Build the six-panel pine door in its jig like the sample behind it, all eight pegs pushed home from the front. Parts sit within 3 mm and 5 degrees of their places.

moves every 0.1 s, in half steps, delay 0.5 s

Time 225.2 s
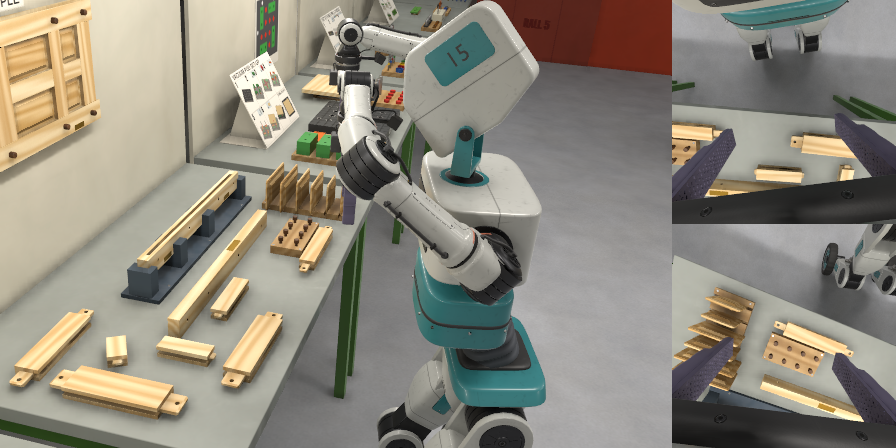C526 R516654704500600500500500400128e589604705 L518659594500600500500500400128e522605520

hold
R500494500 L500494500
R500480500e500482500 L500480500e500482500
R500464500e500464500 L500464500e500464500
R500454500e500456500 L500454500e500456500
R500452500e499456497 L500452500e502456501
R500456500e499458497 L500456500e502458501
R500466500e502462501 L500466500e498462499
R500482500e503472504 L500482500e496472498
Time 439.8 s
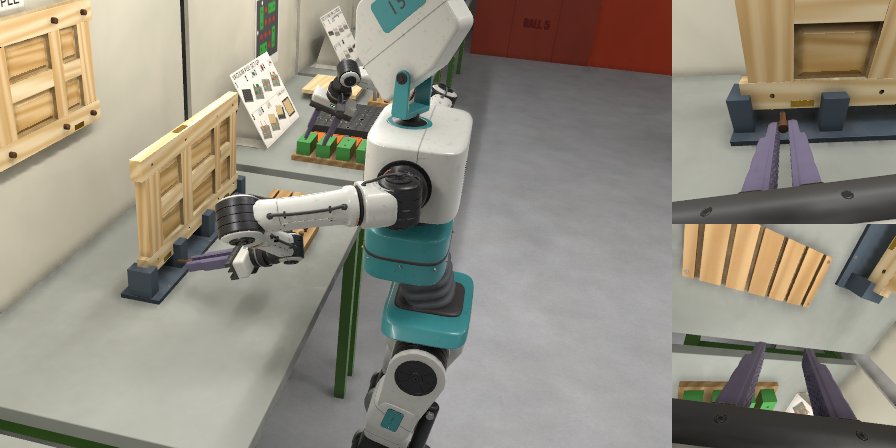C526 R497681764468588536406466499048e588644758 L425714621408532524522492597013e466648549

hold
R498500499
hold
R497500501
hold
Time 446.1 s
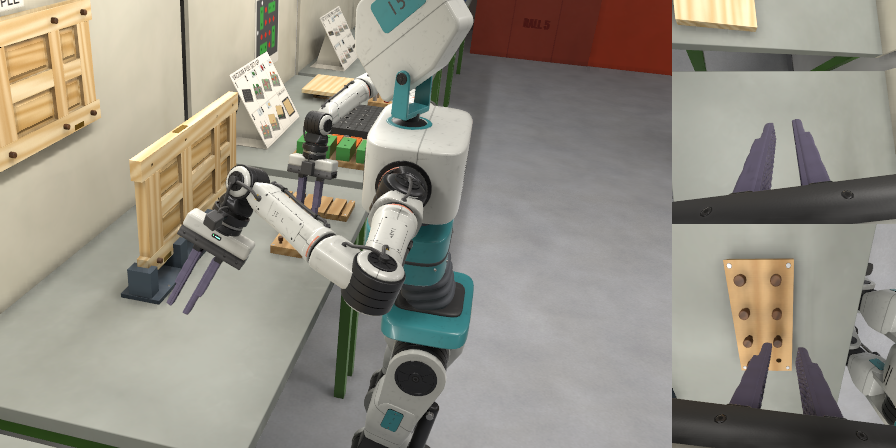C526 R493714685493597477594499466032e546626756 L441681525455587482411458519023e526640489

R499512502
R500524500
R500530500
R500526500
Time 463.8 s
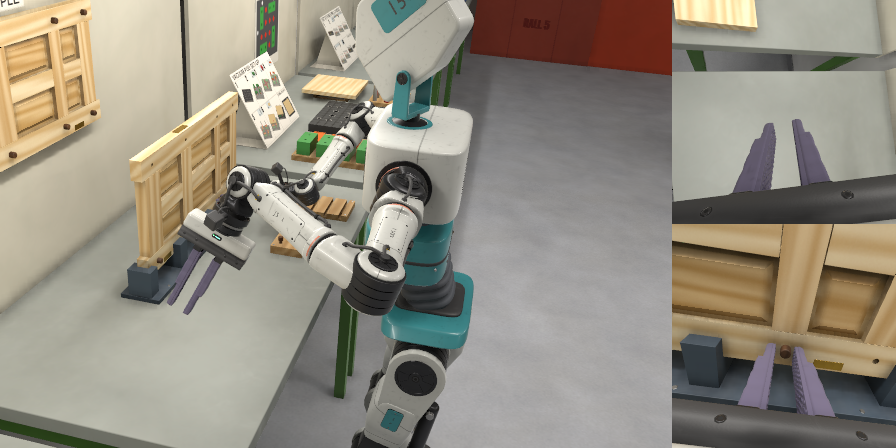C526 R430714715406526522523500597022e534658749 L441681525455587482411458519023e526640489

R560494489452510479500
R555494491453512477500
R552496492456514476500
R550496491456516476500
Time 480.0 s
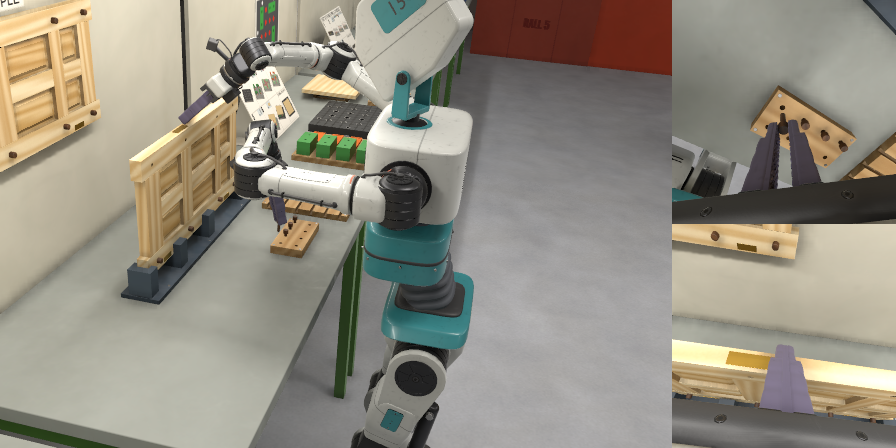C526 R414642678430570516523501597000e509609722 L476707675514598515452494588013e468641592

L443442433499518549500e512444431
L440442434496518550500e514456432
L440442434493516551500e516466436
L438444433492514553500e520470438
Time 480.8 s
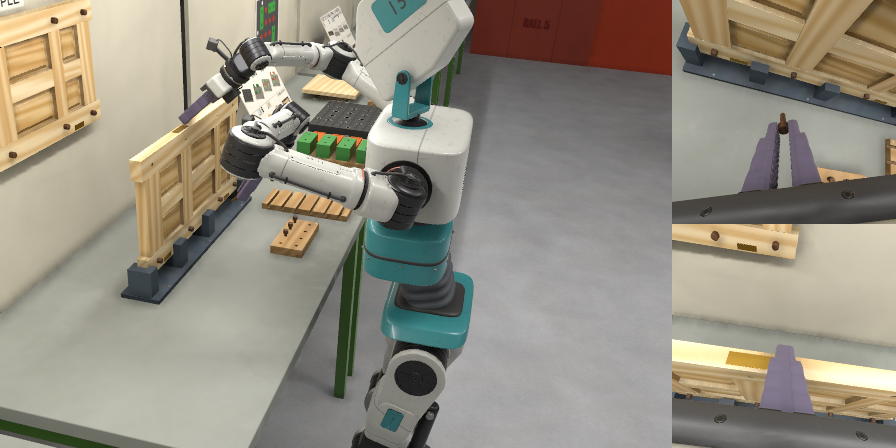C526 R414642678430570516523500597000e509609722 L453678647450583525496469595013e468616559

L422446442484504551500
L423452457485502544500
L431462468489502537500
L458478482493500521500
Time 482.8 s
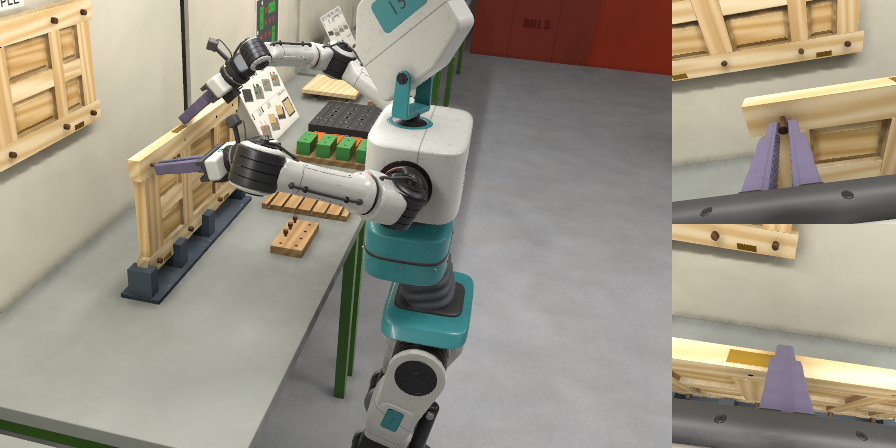C526 R414642678430570516523500597000e509609722 L409652622406526523524500597013e475614535

hold
R499498502 L489502503
R499484502 L482502504
R499472502 L479502505
R503470499 L482502504
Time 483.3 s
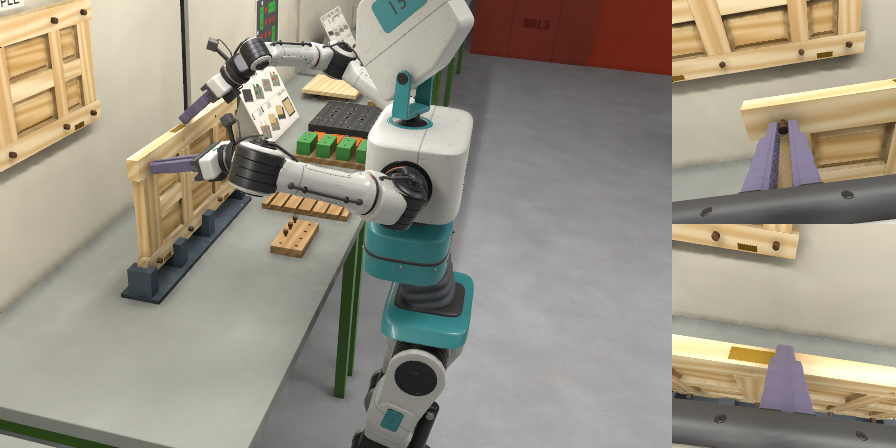C526 R414642677430570516523500597000e509609722 L407652622406526523524500597013e475614535

R500484500 L482502504
hold
R497500501
hold
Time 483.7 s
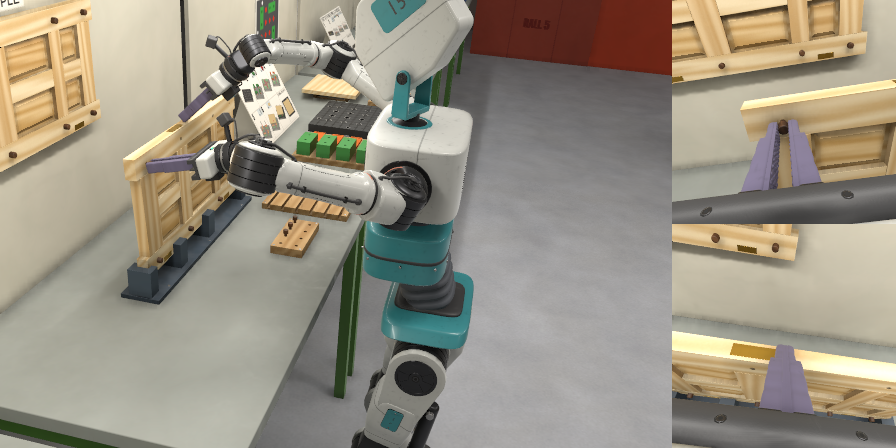C526 R414640678431571516523500597000e509609721 L406652623406526523524500597013e474614535

hold
hold
R496504503
hold
hold
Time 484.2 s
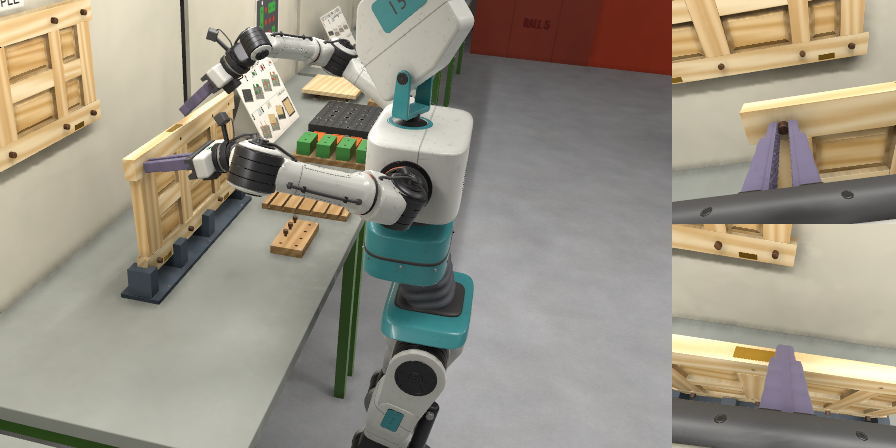C526 R414636677431571516523500597000e510607721 L404652623406526523524500597013e474614536

hold
L497504501
L503504499
R497502501 L507504499
L511504497
L513504498
L513502498
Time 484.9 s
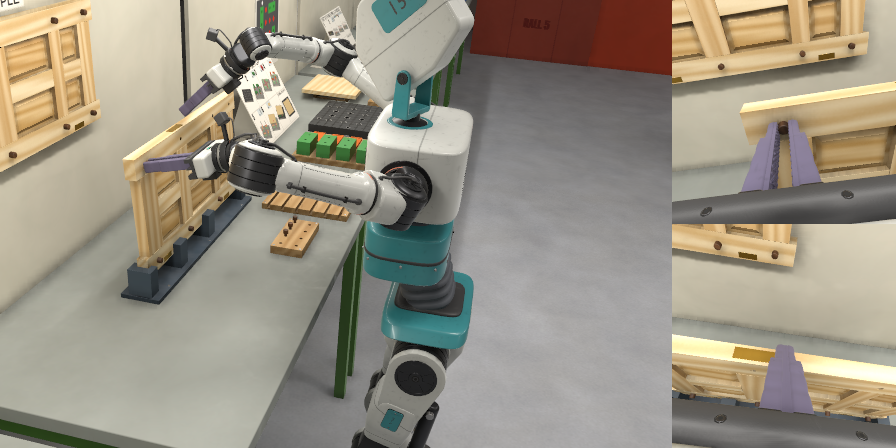C526 R414637678431571516523500597000e510607721 L404652623406526523524500597013e474614536

hold
hold
L500502500
hold
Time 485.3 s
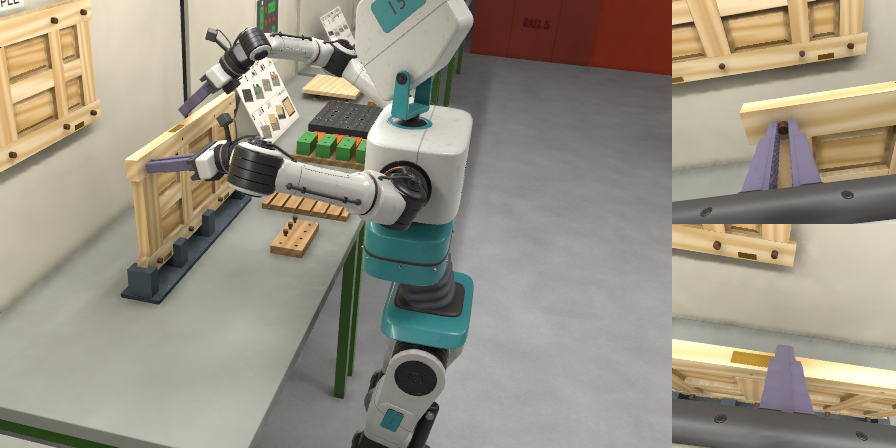C526 R414637678431571516523500597000e510607721 L406652623406525523524500597013e474614535

L500502500500500500510
hold
hold
hold
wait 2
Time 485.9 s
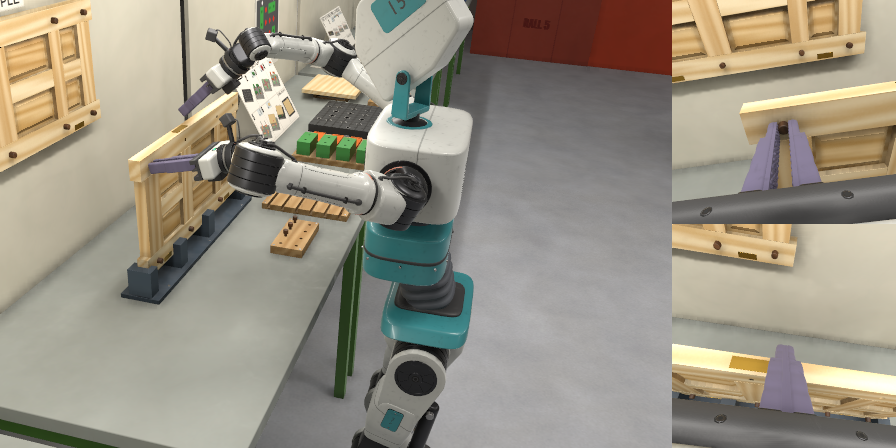C526 R414637678431571516523500597000e510607721 L407652622406525523524500597013e475614535

R506502501501500498500 L503496499
R536514501498500490500 L526482494499500497500
R572530502496502482500 L547464489498502492500
R590548505493502478500e524504536 L530438491492506485500
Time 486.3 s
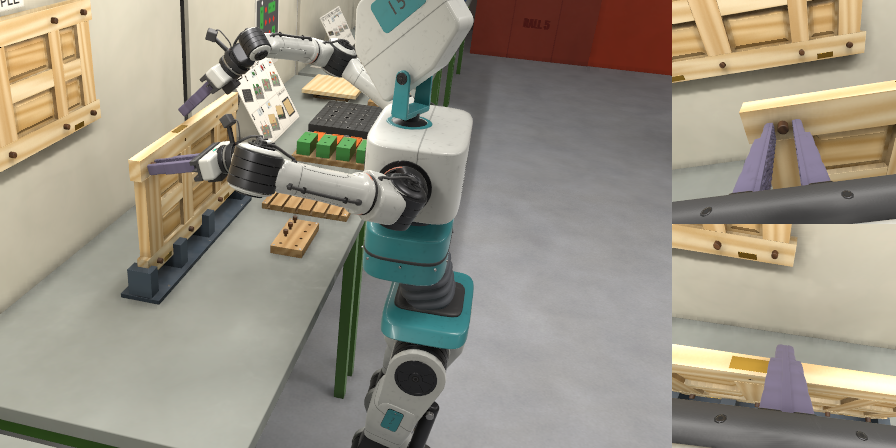C526 R414637678431571516523500597000e510607721 L407652622406525523524500597022e474614535

R591564508494500474500 L497422496489512474487
R585578511493500471500 L470428505486516463500
R579584513492500473500 L456444510484520458477
R577588514494502474500 L452480513484524458500
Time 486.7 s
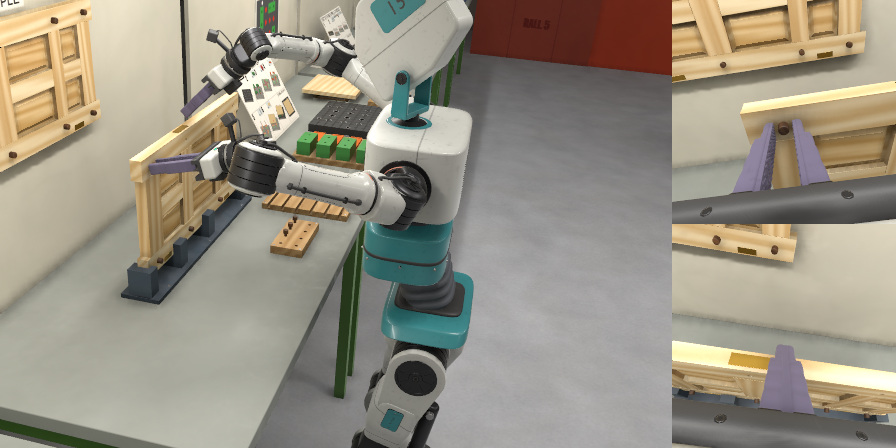C526 R419639678435574516523500597000e511607724 L411650622407527523524500597023e477611532

R574588515495502472532 L455516512487524461500
R570590513495500472500e516530529 L467544507492516473500
R569592512494500474500e520532531 L484552505496508486500
R567590511493500476500e515540526 L495542502497504496500
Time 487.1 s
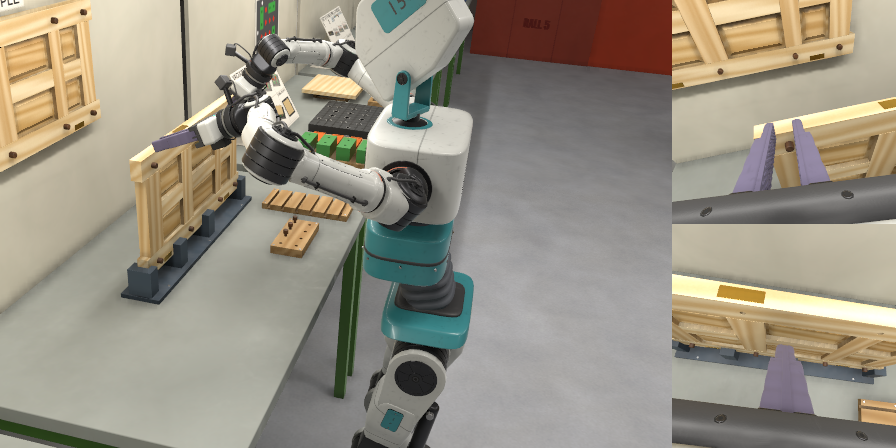C526 R436651679447584512523500597000e515610730 L410636621415545527532502595017e483603529

R564590512494500477500e515540524 L500526500
R561592512494500477500e515540522 L500512500
R557594512494502477500e513542518
R552596512495502479500e512542516
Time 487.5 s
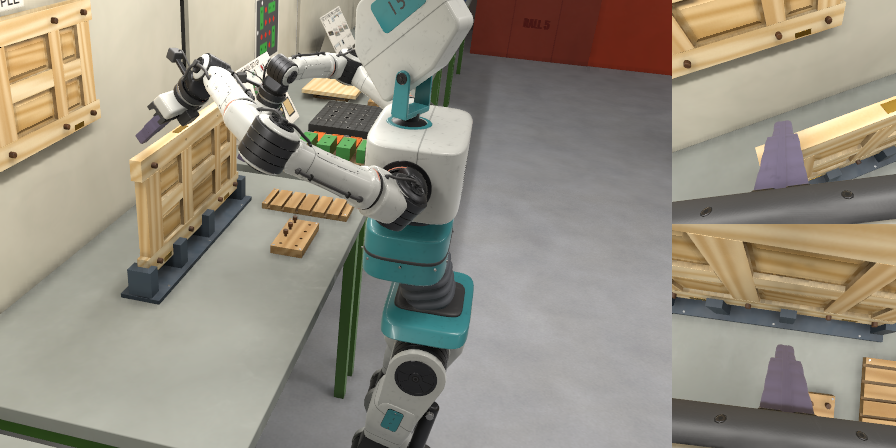C526 R452671682465593509524500597000e519618738 L401637623436569534546500589000e480603536

R549596510495500479500e510540512
R544588507496500482500
R533572506496500486500
R519542503498500492500
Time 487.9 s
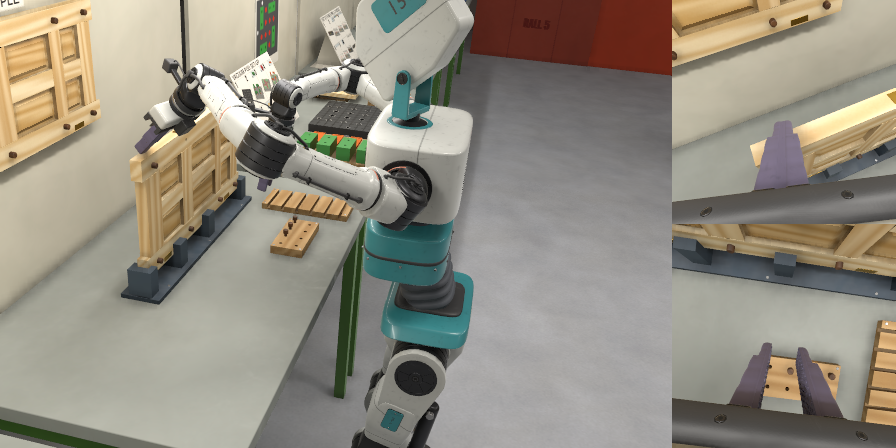C526 R467691685481598504524500597032e523626743 L400642624437570534548500588000e479605535

L499512497
R498500499
hold
hold
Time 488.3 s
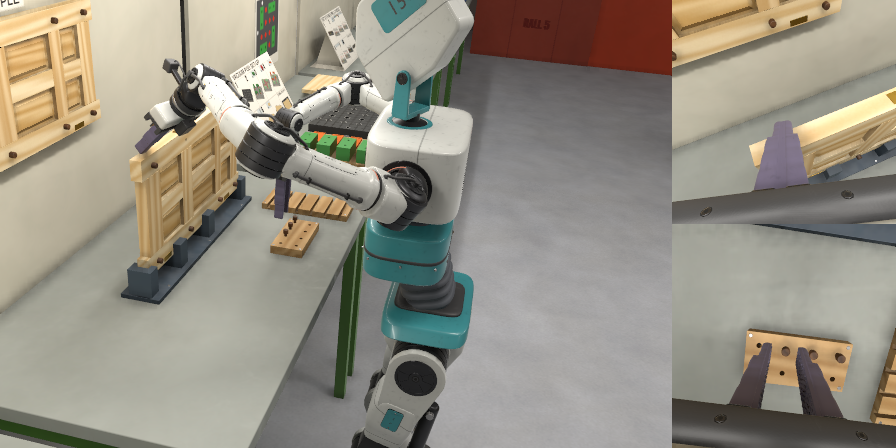C526 R478711687497600501525500597032e525635746 L400642624437570535548500588000e479605535

hold
hold
hold
R500500500
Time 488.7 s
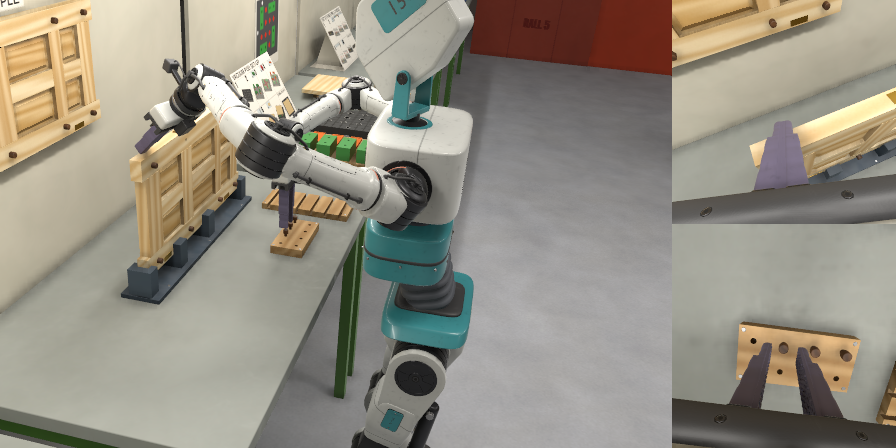C526 R480717688500600500525500597032e525638747 L400642624437570535548500588000e479605535

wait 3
R498512499
R498526499
R500532500
R500528500
R500516500
hold
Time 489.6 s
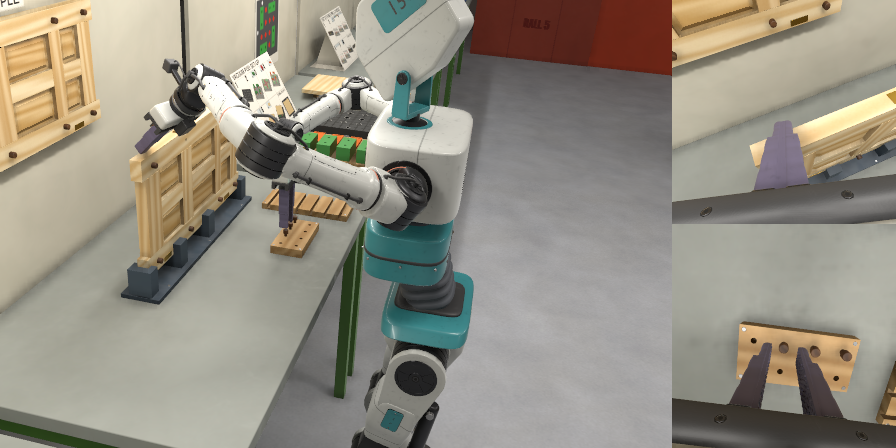C526 R480717688500600500525500597032e525638747 L400642624437570535548500588000e479605535

hold
R497500501500500500468
hold
hold
